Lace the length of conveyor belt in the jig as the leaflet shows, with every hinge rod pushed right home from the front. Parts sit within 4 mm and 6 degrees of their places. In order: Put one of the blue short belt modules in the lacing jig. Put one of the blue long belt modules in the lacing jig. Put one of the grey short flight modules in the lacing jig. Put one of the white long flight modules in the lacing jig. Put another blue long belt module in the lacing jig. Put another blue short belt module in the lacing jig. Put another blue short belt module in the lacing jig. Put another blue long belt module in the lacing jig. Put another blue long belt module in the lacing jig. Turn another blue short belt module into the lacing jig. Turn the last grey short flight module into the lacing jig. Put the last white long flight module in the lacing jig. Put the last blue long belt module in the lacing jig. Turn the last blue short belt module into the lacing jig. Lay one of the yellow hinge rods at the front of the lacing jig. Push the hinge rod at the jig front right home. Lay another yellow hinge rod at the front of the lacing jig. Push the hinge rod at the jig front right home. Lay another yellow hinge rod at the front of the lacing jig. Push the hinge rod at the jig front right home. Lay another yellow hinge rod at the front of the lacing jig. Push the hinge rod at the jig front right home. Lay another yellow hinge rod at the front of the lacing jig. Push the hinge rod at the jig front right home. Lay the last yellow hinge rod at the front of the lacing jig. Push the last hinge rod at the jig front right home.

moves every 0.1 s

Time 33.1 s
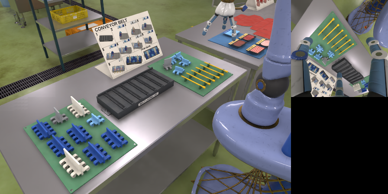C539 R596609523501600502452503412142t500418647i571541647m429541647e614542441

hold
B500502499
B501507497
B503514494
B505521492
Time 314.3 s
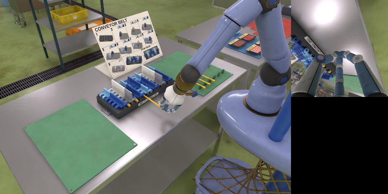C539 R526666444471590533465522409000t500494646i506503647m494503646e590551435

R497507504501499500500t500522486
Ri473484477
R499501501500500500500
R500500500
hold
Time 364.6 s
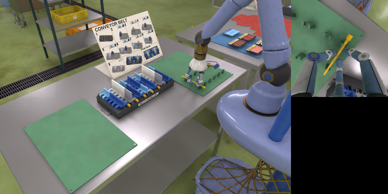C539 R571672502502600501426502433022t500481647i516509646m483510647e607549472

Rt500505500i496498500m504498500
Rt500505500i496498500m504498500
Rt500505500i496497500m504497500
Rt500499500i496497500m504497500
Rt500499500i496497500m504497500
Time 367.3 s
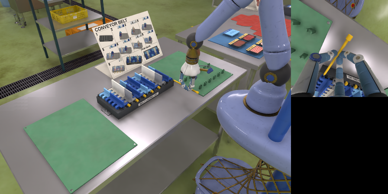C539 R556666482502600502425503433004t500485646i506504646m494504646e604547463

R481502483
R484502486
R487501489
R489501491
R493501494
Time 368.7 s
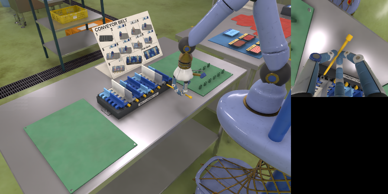C539 R548667475501600502425502433004t500485646i506504646m494504646e598549462

R498499503
R497499504t500508497i494495496m505495497
R496499504
R496500504t500507497i492495495m508496495
R497500504
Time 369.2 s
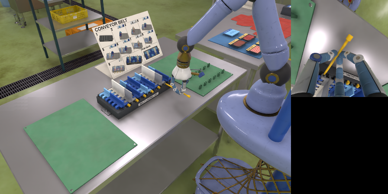C539 R546667476501600503425502433004t500485647i506504646m493504646e597550463

R497500504
R496500503
R496500503m507495496
R496499504
R497499504
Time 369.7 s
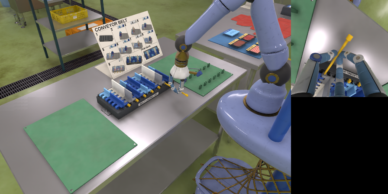C539 R544667479501600503425502433003t500485647i506504646m494504646e596550464

R497500504
R497500504
R496500504
R496500504
R496500504
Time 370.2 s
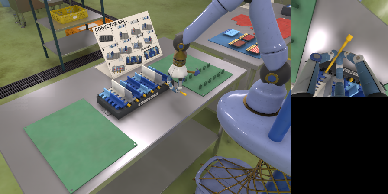C539 R542667481501600503425502433003t500485647i506504646m494504646e594551465

R497499503
R497499503
R497500504
R496500504
R496500504
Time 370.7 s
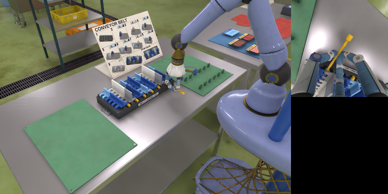C539 R540667483501600503425502433003t500485647i506504646m494504646e593552467

R497500503
R497500504
R497499503
hold
R500500500
hold
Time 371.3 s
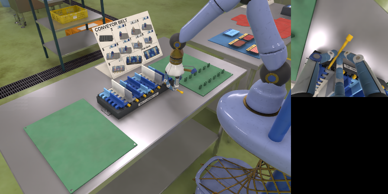C539 R538667484501600503425502433003t500485647i506504646m494504646e592553467

hold
Rt500503499i496497498m504498498
Rt500501500i499500500m501500500
Rt500499500i501500500m499500500
Rt500498500i501501500m498501500
Rt500498499i502501499m498501499
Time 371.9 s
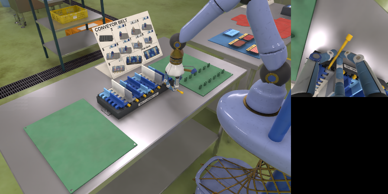C539 R538667484501600503425502433007t500483647i507505647m492505647e593553467

Rt500498499i503501499m497501499
Rt500496500i508504500m493504500
Rt500497500
Rt500501500m495503501
Rt500502500
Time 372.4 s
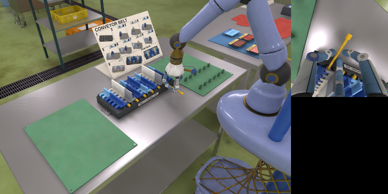C539 R538667484501600503425502433020t500480647i515509646m485509646e593553467

hold
Ri501500500
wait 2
R500493499
R501486498m500499500
R505483496501498501500t500504498i496497498m505497498
